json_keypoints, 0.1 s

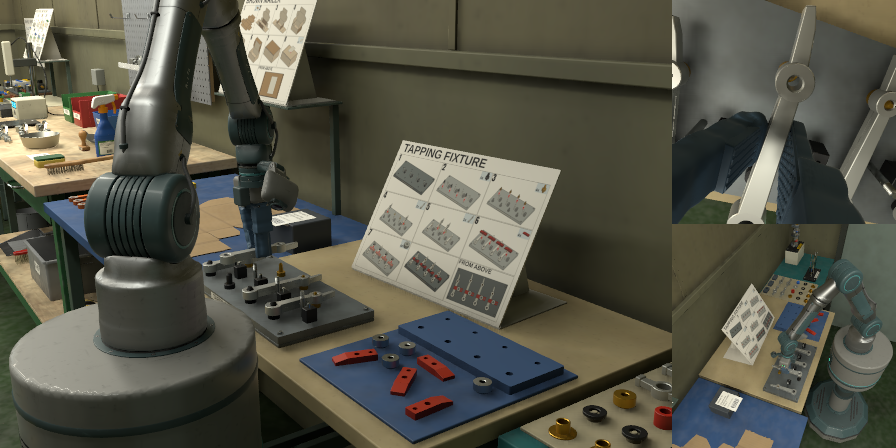R 394 266 81, -1 -7 -100, -10 -99 7, 14. Base. Camera -405 -975 560, 60 75 -28, 78 -63 -3
{"arm": {"points": [394.9, 273.8, 200.4, 395.9, 282.8, 79.5, 392.5, 248.8, 81.8]}, "base": [0.0, 0.0, 0.000]}

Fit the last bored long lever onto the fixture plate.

{"arm": {"points": [394.7, 272.5, 190.6, 394.9, 274.4, 70.2, 392.9, 254.5, 71.6]}, "base": [0.3, 0.2, 0.000]}
